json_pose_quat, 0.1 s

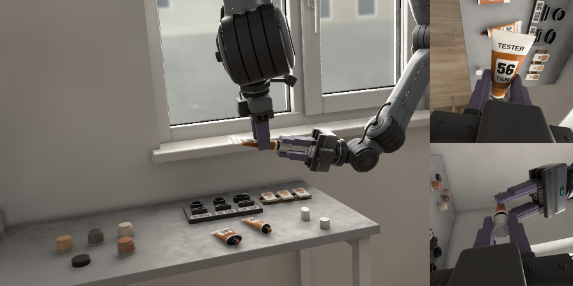R 169 10 975, 40 89 23, -25 -13 96, 24. L 190 61 996, 15 -21 -97, 86 -45 23, 31. Base. Camera -583 739 1211, 80 -56 -20, -59 -81 -8
{"right": {"position": [0.169, 0.010, 0.975], "rotation": [0.229, 0.076, 0.617, 0.749], "gripper": 0.024}, "left": {"position": [0.190, 0.061, 0.996], "rotation": [0.131, 0.850, 0.510, 0.012], "gripper": 0.031}, "base": [0.000, 0.000, 0.000]}

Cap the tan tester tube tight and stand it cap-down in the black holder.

{"right": {"position": [0.170, 0.013, 0.976], "rotation": [0.168, 0.127, 0.609, 0.765], "gripper": 0.000}, "left": {"position": [0.190, 0.060, 0.996], "rotation": [0.146, 0.851, 0.504, 0.022], "gripper": 0.000}}
